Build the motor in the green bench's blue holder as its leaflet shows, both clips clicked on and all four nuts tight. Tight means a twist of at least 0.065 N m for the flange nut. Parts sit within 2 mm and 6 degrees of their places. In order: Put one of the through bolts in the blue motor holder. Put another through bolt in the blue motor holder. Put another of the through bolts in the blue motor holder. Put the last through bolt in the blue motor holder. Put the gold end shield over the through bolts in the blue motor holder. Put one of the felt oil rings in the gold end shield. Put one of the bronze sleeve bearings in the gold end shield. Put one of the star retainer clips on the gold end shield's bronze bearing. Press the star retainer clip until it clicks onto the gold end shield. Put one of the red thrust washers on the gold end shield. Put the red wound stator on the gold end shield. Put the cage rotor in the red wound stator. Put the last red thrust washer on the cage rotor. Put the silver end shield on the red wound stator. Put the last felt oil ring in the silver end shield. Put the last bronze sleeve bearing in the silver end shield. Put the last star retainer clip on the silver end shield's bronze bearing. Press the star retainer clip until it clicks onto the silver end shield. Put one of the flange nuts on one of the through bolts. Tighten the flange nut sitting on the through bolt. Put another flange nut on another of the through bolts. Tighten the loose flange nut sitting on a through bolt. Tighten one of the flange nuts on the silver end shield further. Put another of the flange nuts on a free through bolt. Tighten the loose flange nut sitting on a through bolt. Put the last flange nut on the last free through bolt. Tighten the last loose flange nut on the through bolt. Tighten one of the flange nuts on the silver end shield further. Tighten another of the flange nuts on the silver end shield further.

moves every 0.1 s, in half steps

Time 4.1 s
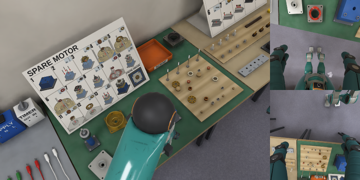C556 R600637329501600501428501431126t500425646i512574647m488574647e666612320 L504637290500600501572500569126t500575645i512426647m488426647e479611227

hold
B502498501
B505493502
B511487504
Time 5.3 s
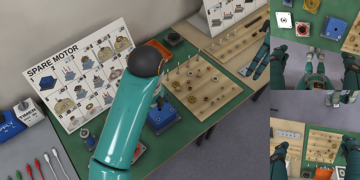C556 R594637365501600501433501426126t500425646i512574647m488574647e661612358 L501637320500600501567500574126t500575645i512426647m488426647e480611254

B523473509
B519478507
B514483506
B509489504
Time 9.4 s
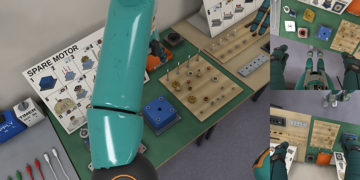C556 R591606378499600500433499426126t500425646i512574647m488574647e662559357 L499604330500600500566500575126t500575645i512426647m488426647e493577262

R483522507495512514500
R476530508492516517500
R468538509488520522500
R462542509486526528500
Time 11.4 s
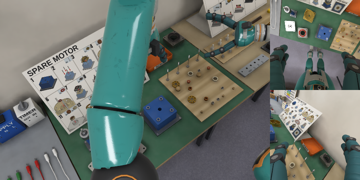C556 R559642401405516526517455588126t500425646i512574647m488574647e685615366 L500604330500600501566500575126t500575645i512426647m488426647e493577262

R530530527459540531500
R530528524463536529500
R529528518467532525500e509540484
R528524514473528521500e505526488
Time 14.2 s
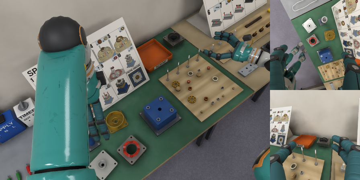C556 R567661410418505557557500582084t500445646i512547647m488547647e686641358 L466615312500600500476500597126t500575645i512426647m488426647e483575243

R495528503t500508500i500489491m500489491 L411530453500428500500
R495528503t500508500i500487485m500487485 L427524462500440500500
R496530504t500509497i500489488m500489488 L453514477500462500500
R495528506t500509493i500490493m500490493 L481504491499484501500
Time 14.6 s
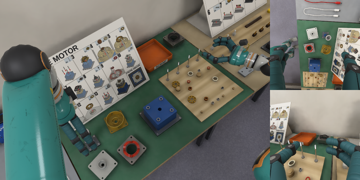C556 R566668411418505557557500582058t500456644i512531632m488531632e684648356 L453619305501600501442500582126t500575645i512426647m488426647e480578238

R495532503t500509489i500490497m500490497
R496538502t500512487i500490499m500490499
R497540500t500510490i500494499m500494499
R499540499t500508495i500495500m500495500
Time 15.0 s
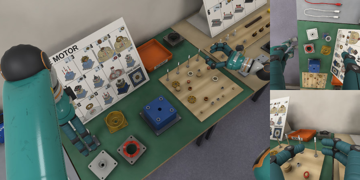C556 R565676412418505557557500582034t500470630i512521631m488521631e682656352 L453619305500600500442500581126t500575645i512426647m488426647e480578238

R501530499t500506498i500496500m500496500
Rt500505500i500497500m500497500
R500502500t500507500 L500500500
Rt500504499i500499499m500499499
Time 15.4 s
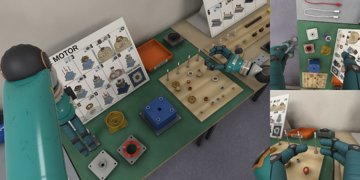C556 R565679411418505557557500582024t500477630i512518630m488518630e681660349 L453619305500600500442500581126t500575645i512426647m488426647e480578238

Rt500501500i500500501m500500501
Rt500502499i500498499m500498499
R496500504t500501500i500499500m500499500
R484498515t500503499i500498499m500498499
R474498523t500506498i500496498m500496498
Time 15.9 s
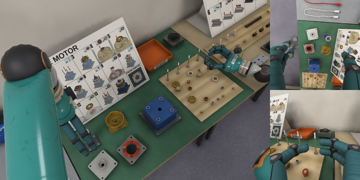C556 R564678413418505557557500582021t500479629i512517630m488517630e679660351 L453619305500600500442500581126t500575645i512426647m488426647e480578238

R473498524t500505501i500499501m500499501
R474500523500502500500t500504499i500497499m500497499
R476500518t500499501i500501501m500501501
R480502514t500500501
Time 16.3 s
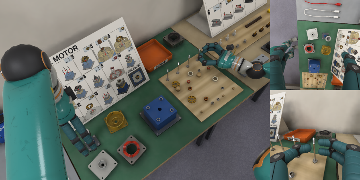C556 R558678418418505558558500582013t500484628i512514630m488514630e673660355 L453619305500600500442500581126t500575645i512426647m488426647e480578238

R488502508
hold
hold
hold
R501500499
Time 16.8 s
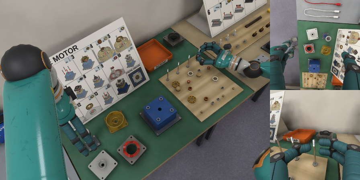C556 R557678419418505558558500582015t500483630i512515630m488515630e672660356 L453619305500600500442500581126t500575645i512426647m488426647e480578238

R500500497
hold
hold
hold
Rt500505500i500496501m500496501
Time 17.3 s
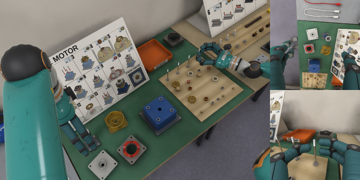C556 R557678418418505558558500582014t500484630i512515630m488515630e672660356 L453619305500600500442500581126t500575645i512426647m488426647e480578238

hold
Rt500505500i500495500m500495500
Rt500504500i500494500m500494500
Rt500503500i500494500m500494500
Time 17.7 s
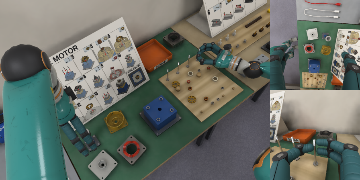C556 R557678418418505558558500582002t500490630i512509631m488509631e672660356 L453619305500600500442500581126t500575645i512426647m488426647e480578238

Rt500503500i500495500m500495500
Rt500504500i500496500m500496500
Rt500502500m500499500
Rt500502498i500497498m500497498
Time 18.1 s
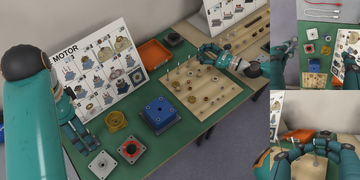C556 R557678418418505558558500582000t500491631i512507632m488507632e672660356 L453619305500600500442500581126t500575645i512426647m488426647e480578238

Rt500505495i500495496m500495496
Rt500507494i500493495m500493495
hold
Rt500508495m500493496
R501494499
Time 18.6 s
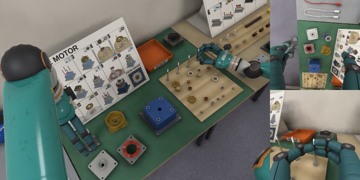C556 R557678418418505558558500582000t500491630i512506631m488506631e672660356 L453619305500600500442500581126t500575645i512426647m488426647e480578238

R501486499
R501472499
R503452500
R500434492
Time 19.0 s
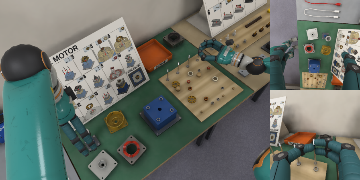C556 R557670418418505558558500582000t500491630i512506631m488506631e674654360 L453619305500600500442500581126t500575645i512426647m488426647e480578238

R495422482500498500500
R478432467500486500500
R456460447500470500500
R438482434499460501500
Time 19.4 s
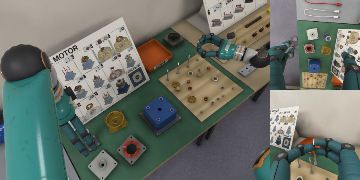C556 R550659408411505545545500589000t500490630i512506631m488506631e675642366 L453619305500600500442500581126t500575645i512426647m488426647e480578238

R431494427500458503500
R431498427500458503500
R431502427499458501500
R429500429499458501500
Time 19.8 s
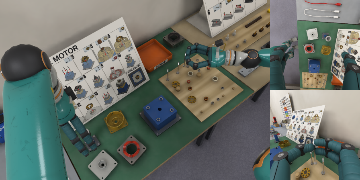C556 R535658392401503515515501599000t500490630i512506631m488506631e667649367 L453619305500600500442500581126t500575645i512426647m488426647e480578238

R428500428500458503500
R429500426500458503500
R431500427500460500500e430526510
R429500429500460500500e421516513
